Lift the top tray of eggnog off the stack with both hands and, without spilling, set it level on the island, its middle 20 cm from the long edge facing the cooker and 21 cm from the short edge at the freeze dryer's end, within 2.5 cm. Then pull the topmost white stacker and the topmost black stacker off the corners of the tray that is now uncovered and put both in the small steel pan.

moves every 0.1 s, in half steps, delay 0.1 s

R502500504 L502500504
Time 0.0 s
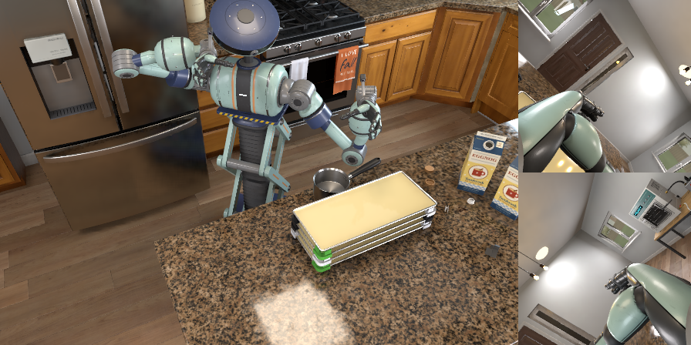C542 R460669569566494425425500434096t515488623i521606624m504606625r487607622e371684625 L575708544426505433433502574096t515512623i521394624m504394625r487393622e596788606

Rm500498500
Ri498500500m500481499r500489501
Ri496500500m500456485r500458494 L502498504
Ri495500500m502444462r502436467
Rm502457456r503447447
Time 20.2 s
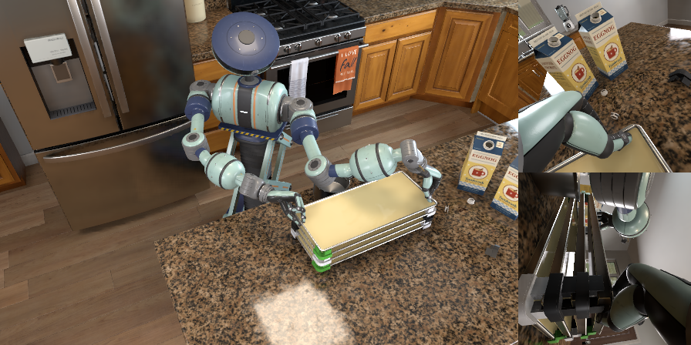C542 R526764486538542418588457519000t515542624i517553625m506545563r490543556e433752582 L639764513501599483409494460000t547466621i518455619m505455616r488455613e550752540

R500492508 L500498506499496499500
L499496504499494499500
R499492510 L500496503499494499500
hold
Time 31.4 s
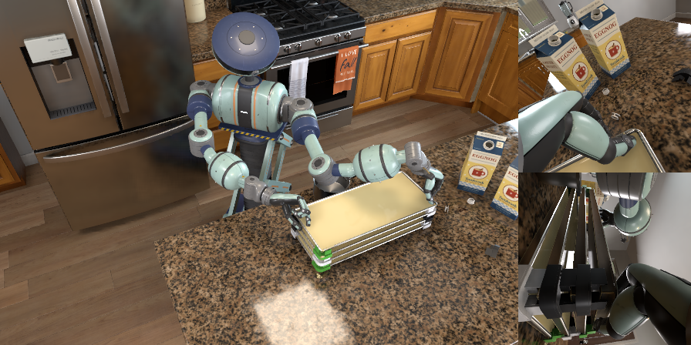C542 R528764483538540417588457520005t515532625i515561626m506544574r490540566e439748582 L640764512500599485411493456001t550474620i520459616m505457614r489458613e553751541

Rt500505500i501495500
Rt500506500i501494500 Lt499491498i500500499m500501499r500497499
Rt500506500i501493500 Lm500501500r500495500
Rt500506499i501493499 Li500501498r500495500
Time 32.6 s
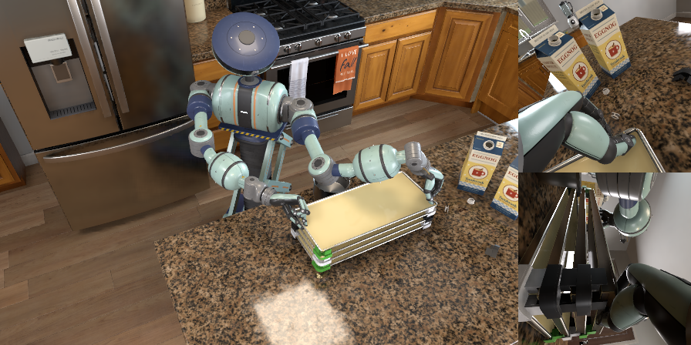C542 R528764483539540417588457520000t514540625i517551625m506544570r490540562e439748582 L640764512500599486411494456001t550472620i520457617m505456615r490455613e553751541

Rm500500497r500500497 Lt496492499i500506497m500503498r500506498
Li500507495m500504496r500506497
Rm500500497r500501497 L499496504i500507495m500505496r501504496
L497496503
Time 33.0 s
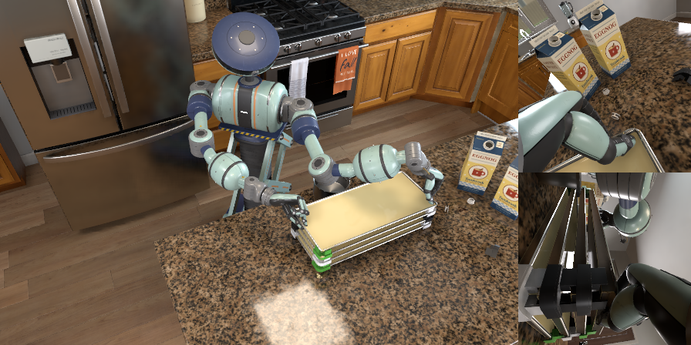C542 R528764483539540417588457520000t514540625i517551625m506544567r490541559e439748582 L640764512500599486411494456001t550473620i520458617m505457615r490457613e553751541

hold
R500498508m500500497r500501498 L494494503
hold
hold
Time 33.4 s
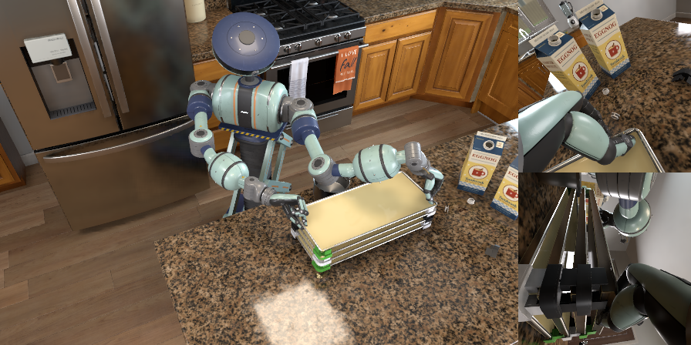C542 R528764483539540417588457520000t514540625i517551625m506544564r490542557e439748582 L640764512500599486411493456000t550473619i520458617m505457614r490457613e552751541

Rm500501499r500501499 L496494502
hold
hold
hold
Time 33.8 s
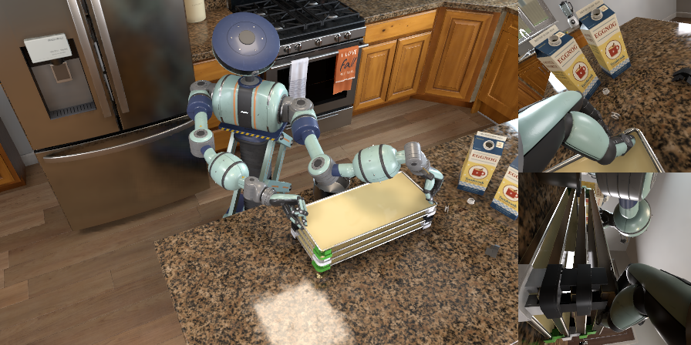C542 R528764483539540417588457520000t514540625i517551625m506545563r490543555e439748582 L640764512500599486411493455000t550473619i520458617m505457614r490457613e552751541

hold
hold
hold
hold
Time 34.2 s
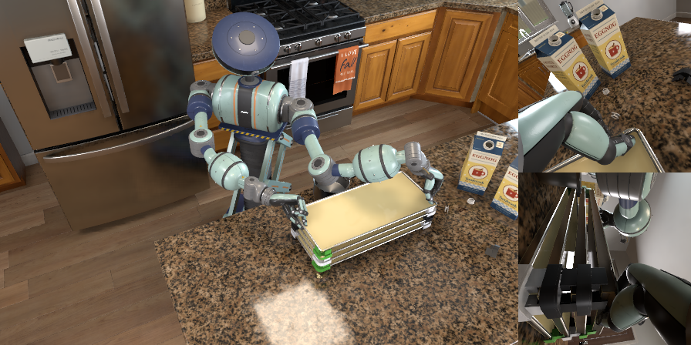C542 R528764483539540417588457520000t514540625i517551625m506545563r490543555e439748582 L640764512500599486411493455000t550473619i520458617m505457614r490457613e552751541

R500496508
hold
hold
hold
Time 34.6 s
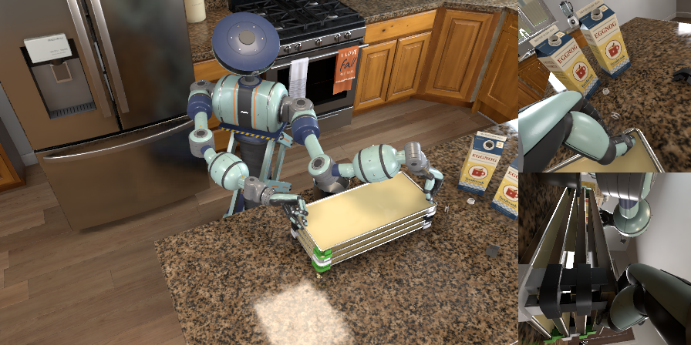C542 R528764483539540417588457520000t514540625i517550625m506545563r490543555e439748582 L640764512500599486411493455000t550473619i520458617m505457614r490457613e552751541

L496492502
R500494508
hold
L494490503
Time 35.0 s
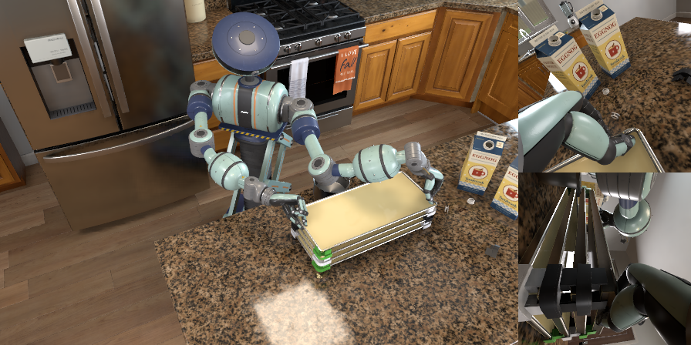C542 R528764482539540417588457520000t514540625i517550625m506545563r490543555e439748582 L640764512500599486411493455000t550473619i520458617m505457615r490457613e552751541

R502492510
hold
R502492510 L496490504
hold
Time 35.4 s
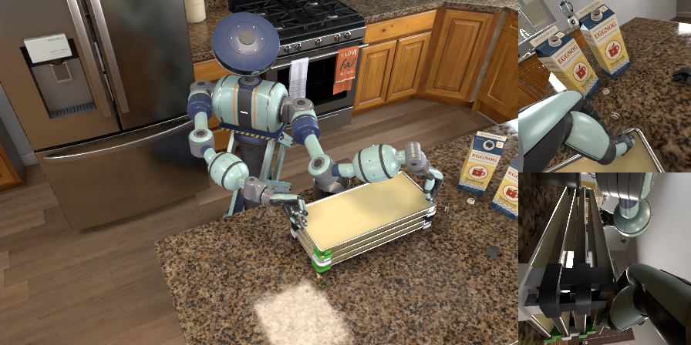C542 R528764482539540417588457520000t514540625i517550625m506545563r490543555e439748582 L640764512500599486411494455000t550472619i520458617m505457615r490457613e552751541

L497490503
L497490503
hold
hold
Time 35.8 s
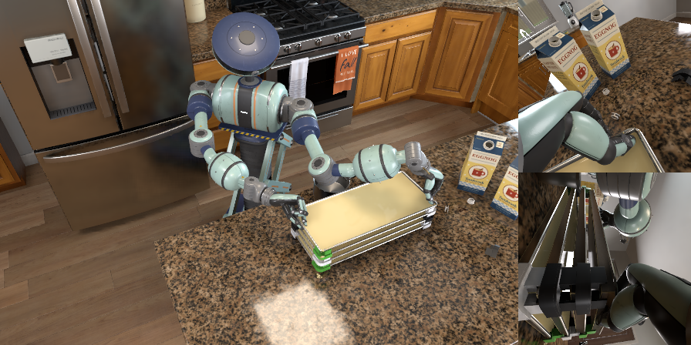C542 R528764482539540417588457520000t515540625i517550625m506545563r490543555e439748582 L640763512500599486411494455000t550473620i520458617m505457615r490457613e553750541

hold
hold
L496492504
hold
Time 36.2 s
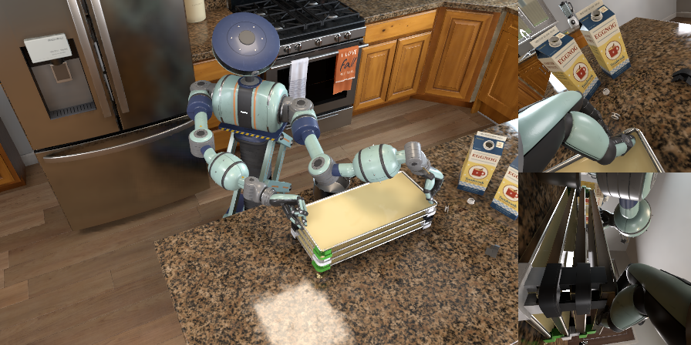C542 R528764482539540417588457520000t515540625i517550625m506545563r490543555e439748582 L640763512500599486411494455000t550473620i520458617m505457615r490457613e552750541

hold
hold
hold
hold
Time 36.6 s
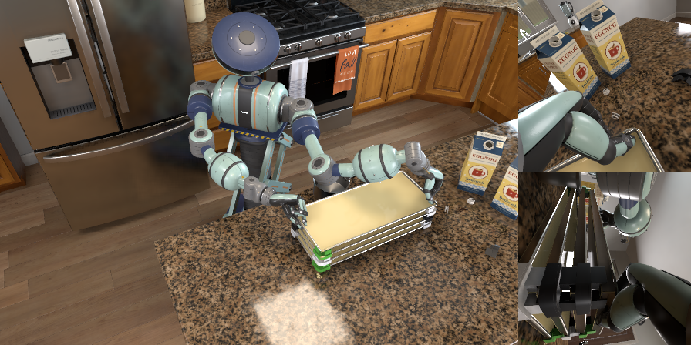C542 R528764482539540417588457520000t515540625i517550625m506545563r490543555e439748582 L640763512500599486411494455000t550473619i520458617m505457615r490457613e552751541

hold
hold
hold
hold
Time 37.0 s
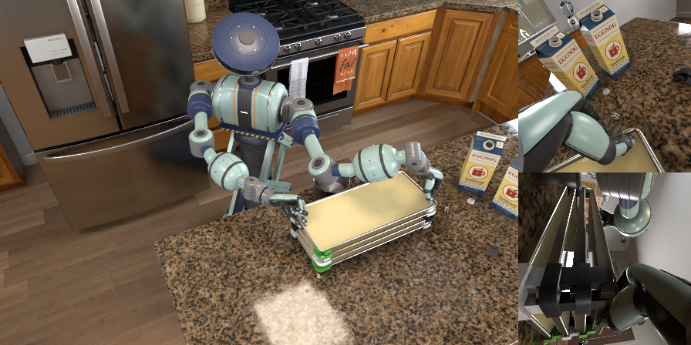C542 R528764482539540417588457520000t515540625i517550625m506545563r490543555e439748582 L640763512500599486411494455000t550473619i520458617m505457615r490457613e552751541

hold
R502492510499502499500
hold
R502492510497502500500
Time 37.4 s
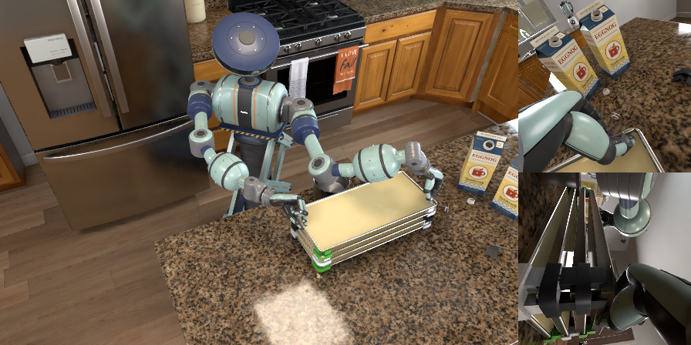C542 R528764482539539417588456521000t515540625i517550625m506545563r490543555e439749582 L640763512500599486411494455000t550472619i520458617m505457615r490457613e552751541

L496492504500500500500
R503492511497502500500
R503492511496502499500
hold
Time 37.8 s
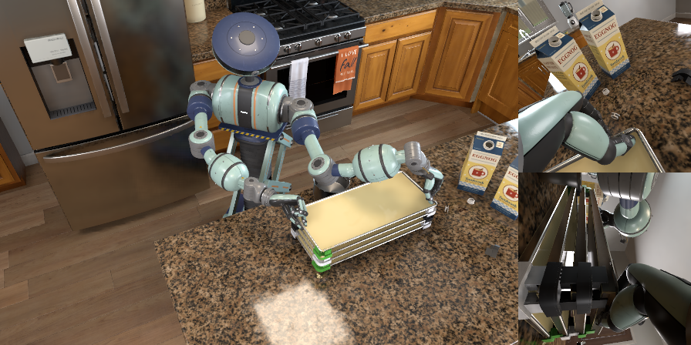C542 R528764482539537416587457521000t515540625i517550625m506545563r490543555e439750582 L640763512500599486411494456000t550472619i520458617m505457615r490457613e552751541

R503492511497502500500
R503490511497502500500
R503490511496502499500
hold
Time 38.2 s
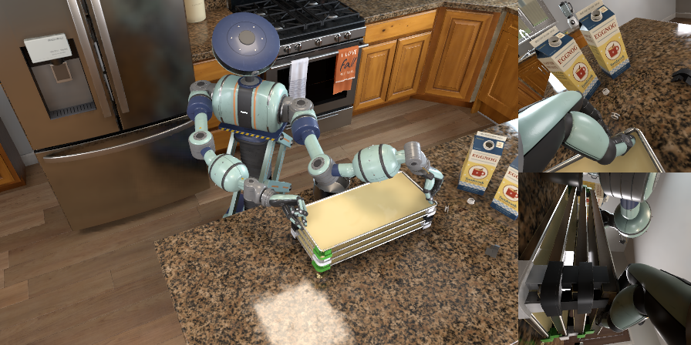C542 R528764482539536416587457522000t515539625i517550625m506545563r490543555e439751582 L640763512500599486411494456000t550472619i520458617m505457615r490457613e552751541

hold
hold
hold
hold
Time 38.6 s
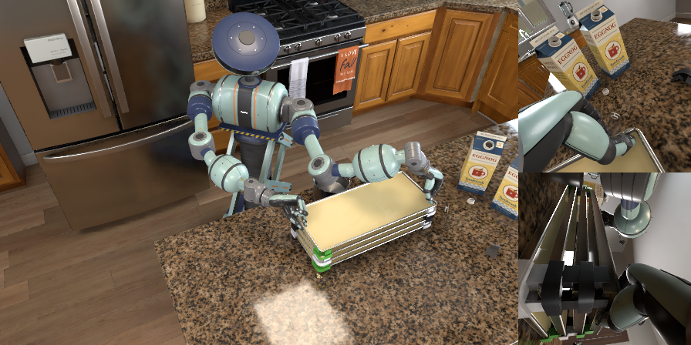C542 R528764482539536415587456522000t515539625i517550625m506545563r490543555e439751583 L640763512500599486411494456000t550472619i520458617m505457615r490457613e552751541

hold
hold
hold
hold
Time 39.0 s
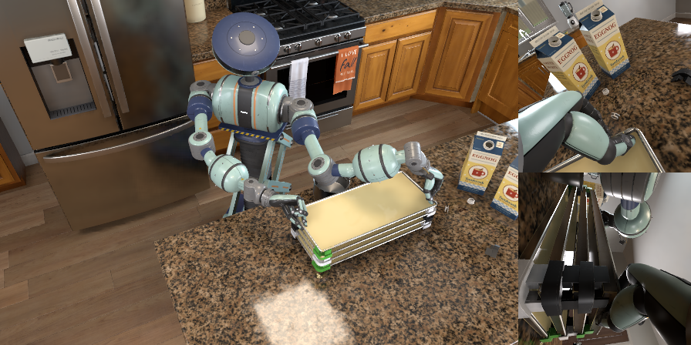C542 R528764482539536415587456522000t515539625i517550625m506545563r490543555e439751583 L640763512500599486411494456000t550472619i520458617m505457615r490457613e552751541

hold
hold
hold
hold
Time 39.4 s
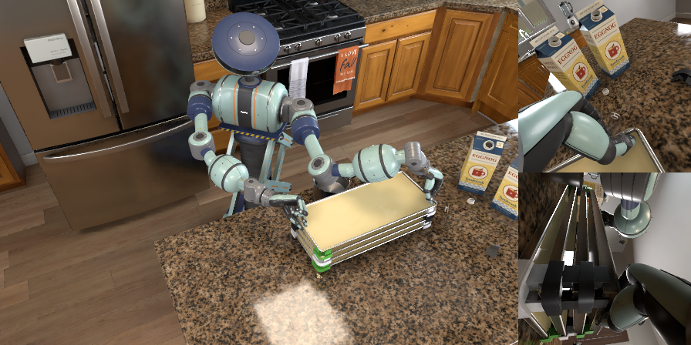C542 R528764482539536415587456522000t515539625i517550625m506545563r490543555e439751583 L640763512500599486411494456000t550472619i520458617m505457615r490457613e552751541

hold
hold
hold
hold
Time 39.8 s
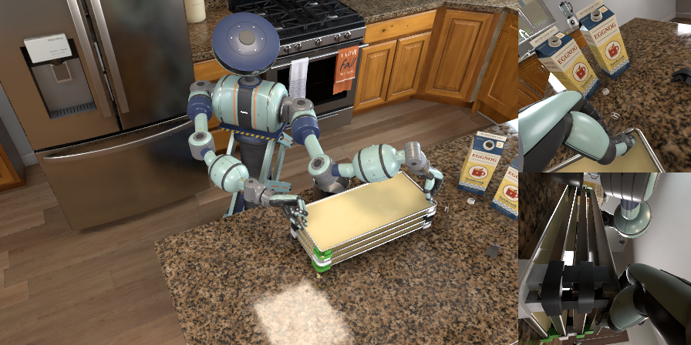C542 R528764482539536415587456522000t515539625i517550625m506545563r490543555e439751583 L640763512500599486411494456000t550472619i520458617m505457615r490457613e552751541

hold
hold
L496490504
hold
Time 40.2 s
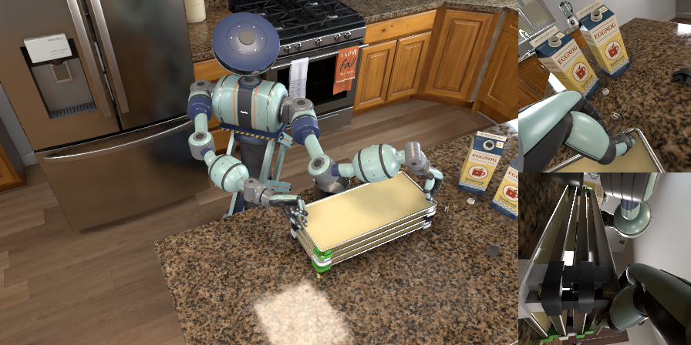C542 R528764482539536415587456522000t515539625i517550625m506545563r490543555e439751583 L640763512500599486411494456000t550472619i520458617m505457615r490457613e552751541

hold
R502488513 L496490504
hold
hold
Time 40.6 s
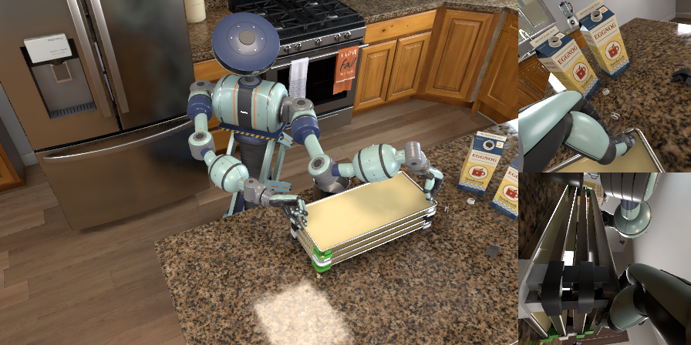C542 R528763482539536415587456522000t515539625i517550625m506545563r490543555e439751582 L640763512500599486411494456000t550472620i520458617m505457615r490457613e552750541

R503486511 L497488506
hold
R503486511
L496490504
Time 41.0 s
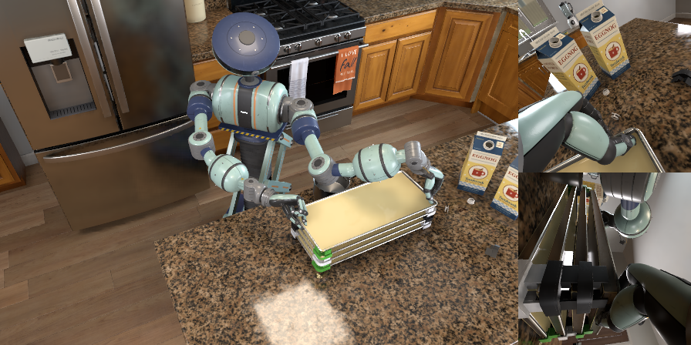C542 R528763482539536415587456522000t515539625i517550625m506545563r490543555e439751582 L640763512500599486411494456000t549472620i520458617m505457615r490457613e552750541

R502486513
R502486513
L496490504
hold
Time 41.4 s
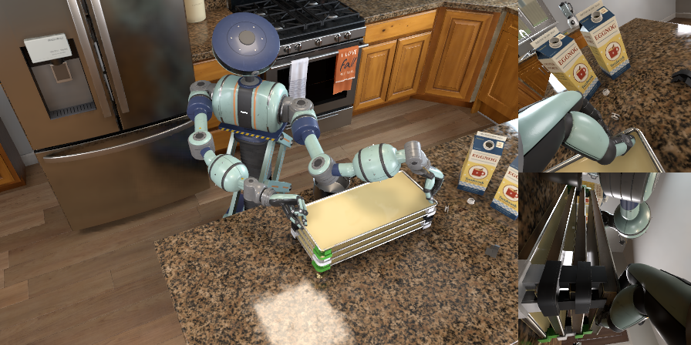C542 R528763482539536415587456522000t515539625i517550625m506545563r490543555e439751582 L640763512500599486411494456000t549472620i520458617m505457615r490457613e552750541

L497490506
hold
hold
hold
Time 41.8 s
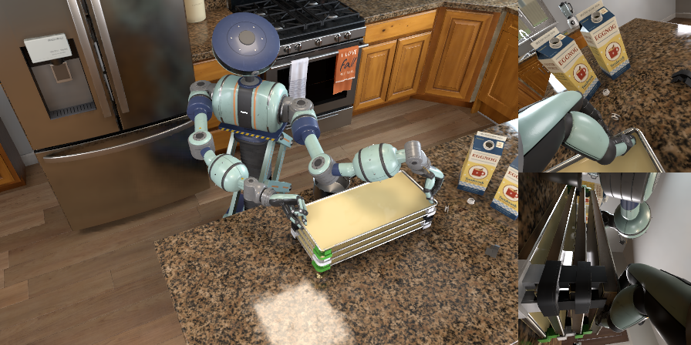C542 R528763482539536415587456522000t515539625i517550625m506545563r490543555e439751582 L640762512500599486411494456000t549472620i520458617m505457615r490457613e553750541

hold
hold
hold
hold
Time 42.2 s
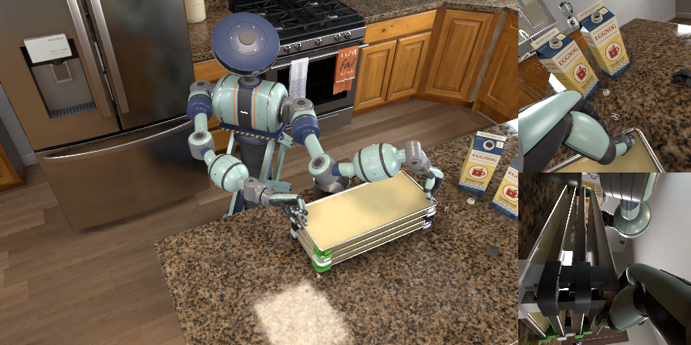C542 R528763482539536415587456522000t515539625i517550625m506545563r490543555e439751582 L640762512500599486411494456000t549472620i520458617m505457615r490457613e553750541

hold
hold
R502486510 L496490504
hold
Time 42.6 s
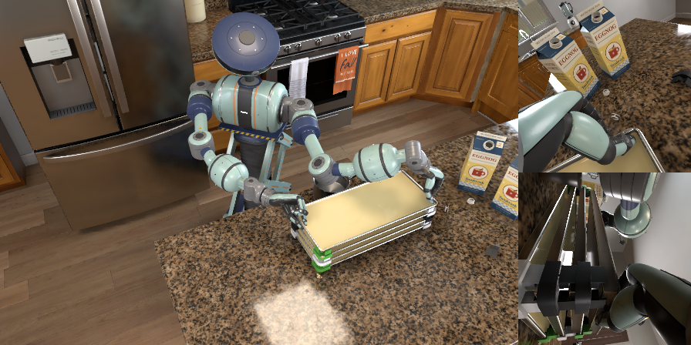C542 R528763482539536415587456522000t515539625i517550625m506545563r490543555e439751582 L640762512500599486411494456000t549472620i520458617m505457615r490457613e553750541

R502486513
R502486513 L497488506
R502484513
R503484511 L497488506
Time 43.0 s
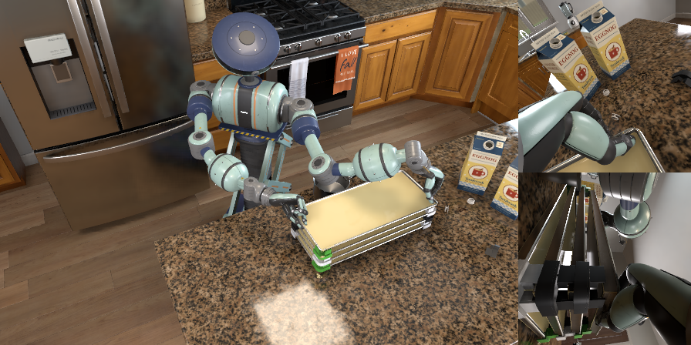C542 R528762482540536415587456522000t515539625i517550625m506545563r490543555e439750582 L640762512500599486411494456000t549472620i520458617m505457614r490457613e553750541

R503484511 L496488504
R502482513 L496486504
R502482513 L496486504
R502482510 L495486506
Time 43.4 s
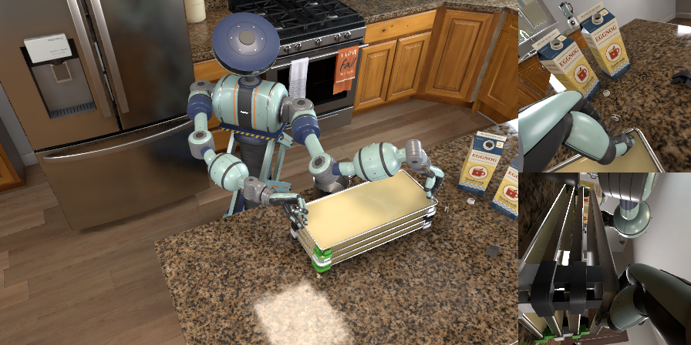C542 R528761482539536415587456522000t515539625i517550625m506545563r490543555e438749582 L640761511500599486411493456000t549472620i520458617m505457615r490457613e553749541

R503482511 L497486506
R502482513499502499500 L497486506
R502482513 L496486504
R501482511 L496484504
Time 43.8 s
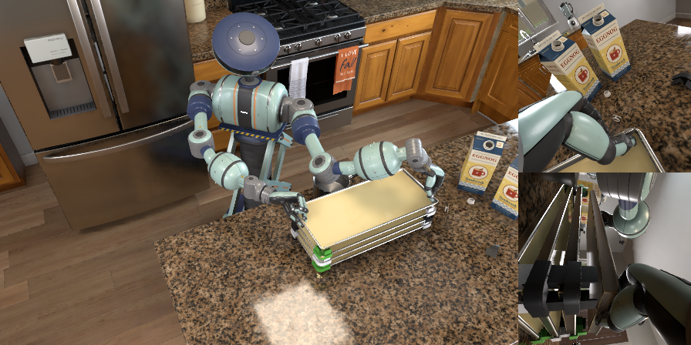C542 R529760482540535415587456523000t515539625i517550625m506545563r490543555e438749582 L640760512500599486411493456000t549472620i520458617m505457614r490457613e553748541

R502482513 L496484504
R503484511 L496486504
R502484510 L496486504
R502482513 L496486504
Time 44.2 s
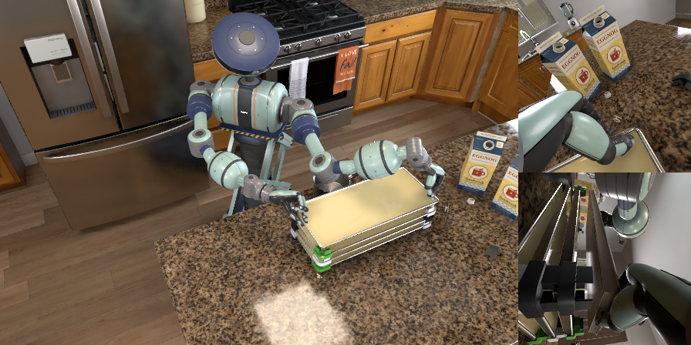C542 R528759482540535415587456522000t515539625i517550625m506545563r490543555e439748582 L640759512500599486411494456000t549472620i520458617m505457615r490457613e553747541

R502482513 L497486506
R502482513 L496486507
hold
R502484510 L496488504
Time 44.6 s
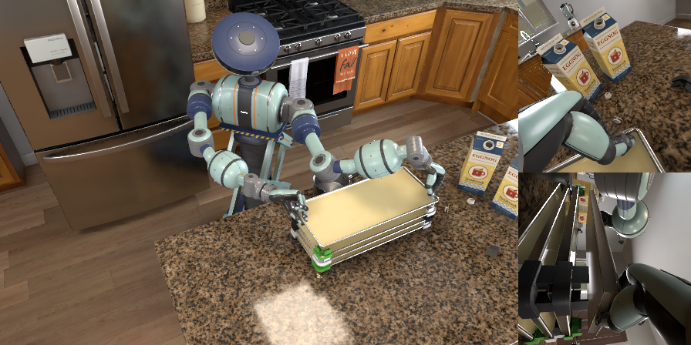C542 R529757482540535415587456522000t515539625i517550625m506545563r490543555e438747582 L640758512500599486411494456000t549472620i520458617m505457614r490457613e554747541

R502484510
L496488504
R502488513
hold
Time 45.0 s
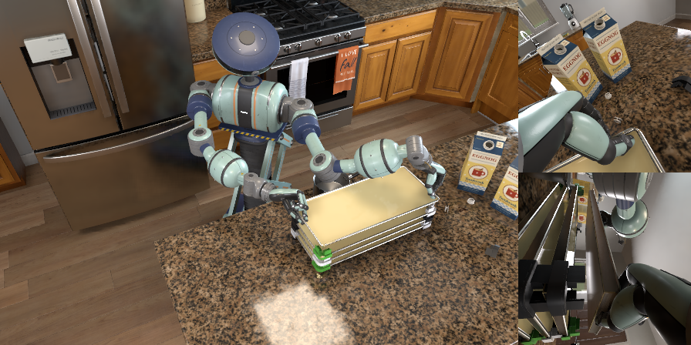C542 R528757482540535415587456522000t515539625i517550625m506545563r490543555e439746582 L640757511500599486410494456000t549472620i520458617m505457614r490457613e554746541

hold
hold
hold
hold
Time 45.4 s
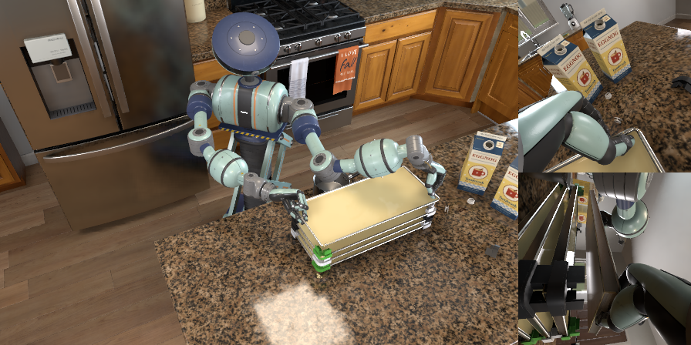C542 R528757482540535415587456522000t515539625i517550625m506545563r490543555e439746582 L640757512500599486411493456000t549472620i520458617m505457615r490457613e554746541

hold
hold
hold
hold
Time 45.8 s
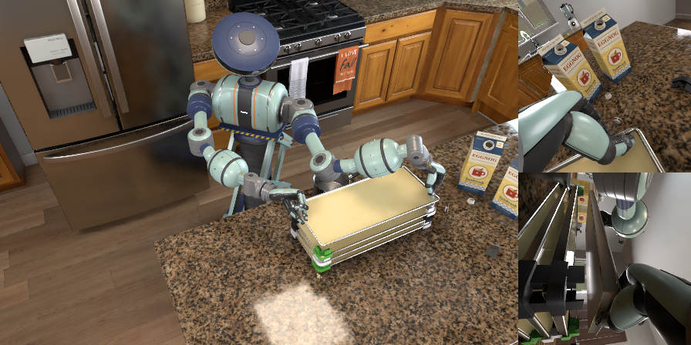C542 R528757482540535415587456522000t515539625i517550625m506545563r490543555e439746582 L640757512500599486410494456000t549472620i520458617m505457614r490457613e554746541

hold
hold
hold
hold
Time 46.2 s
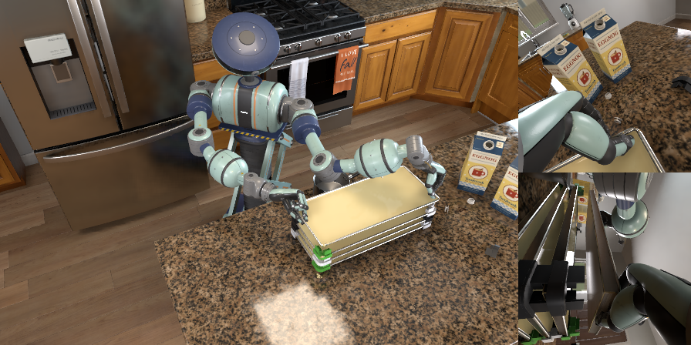C542 R528756482540535415587456522000t515539625i517550625m506545563r490543555e439746582 L640757512500599486410493456000t549472620i520458617m505457615r490457613e554746541

hold
hold
hold
hold
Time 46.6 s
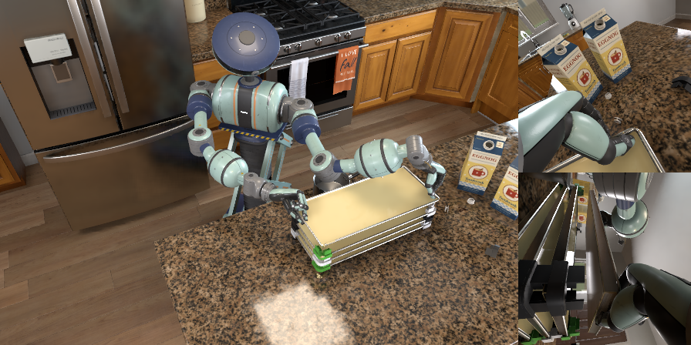C542 R528757482540535415587456522000t515539625i517550625m506545563r490543555e439746582 L640757512500599486410494456000t549472620i520458617m505457614r490457613e554746541

hold
hold
hold
hold
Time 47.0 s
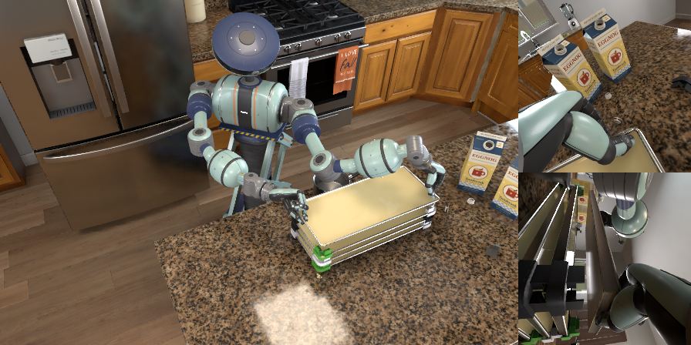C542 R528757482540535415587456522000t515539625i517550625m506545563r490543555e439746582 L640757512500599486410493456000t549472620i520458617m505457615r490457613e554746541

hold
hold
hold
hold
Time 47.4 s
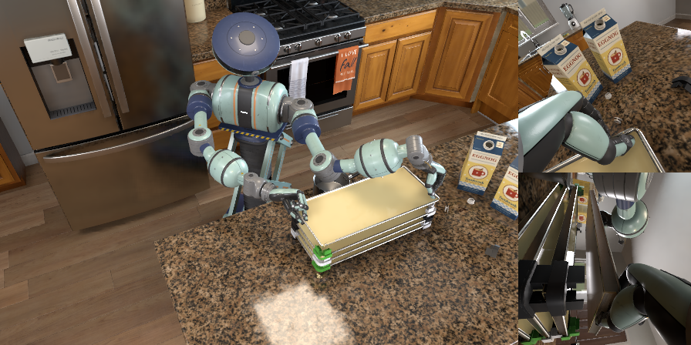C542 R528757482540535415587456522000t515539625i517550625m506545563r490543555e439746582 L640757512500599486410494456000t549472620i520458617m505457615r490457613e554746541

hold
hold
R501488511 L495490506
hold
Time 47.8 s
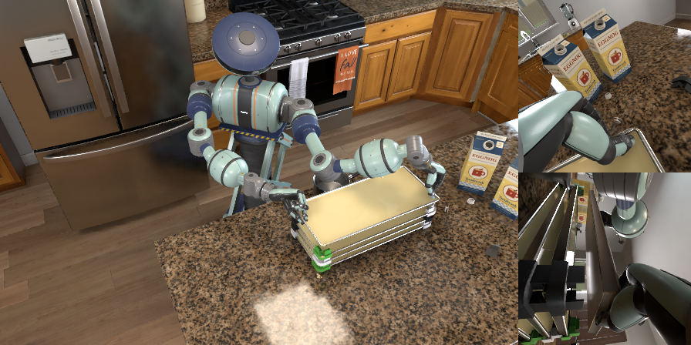C542 R528757482540535415587456522000t515539625i517550625m506545563r490543555e439746582 L640757512500599486410494456000t549472620i520458617m505457615r490457613e554746541

L493490505
R499490513
R498490511 L492492503
R496490510 L492492503
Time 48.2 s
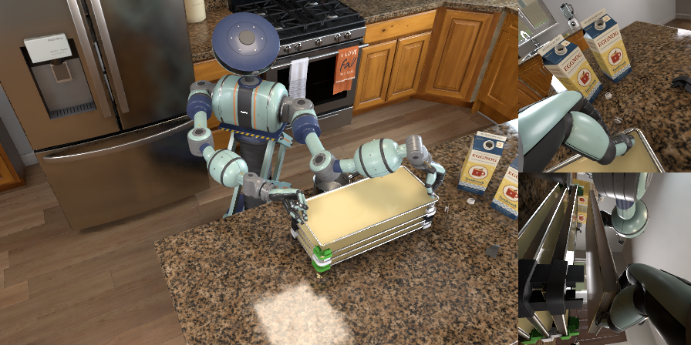C542 R528756482540535415587456522000t515539625i517550625m506545563r490543555e438746582 L639757511500599486411493456000t549472620i520458617m505457615r490457613e553746541

R495490512 L490490502
R495490512 L489490503499500499500
R492490512 L487490502
R492488512 L486492501
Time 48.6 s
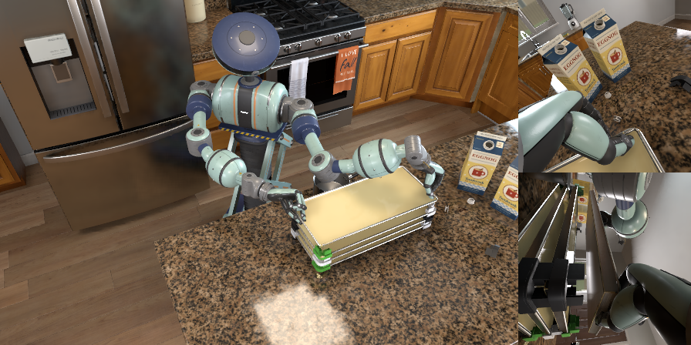C542 R526756482540535415587456522000t515539625i517550625m506545563r490543555e436746582 L638757511500599485410494456000t549472620i520458617m505457614r490457613e552747541

R491488510499504501500 L485492502t500492498i500501498m500500499r499499500
R489490509 L485492502501500501500t501492498i500502498m500501499r499498499
R488490511 L483490501t502492498i500503497m500501498
R483490509499504499500 L482490500501500499500t502493498i499507495m500504496r500501497
